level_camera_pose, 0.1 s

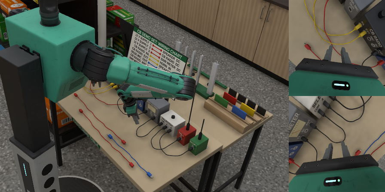R 45 1239 1407, 34 94 -1, -4 0 -100, 29. L -212 1240 1719, 5 94 34, 99 0 -13, 29. Base. Camera 1335, 4 60 80, 100 -7 0
R511810602534594499496500400029 L447810680505594534599500487029 B500500500

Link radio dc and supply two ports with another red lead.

R508810596534594494481500402029 L439810681500594534600500502029
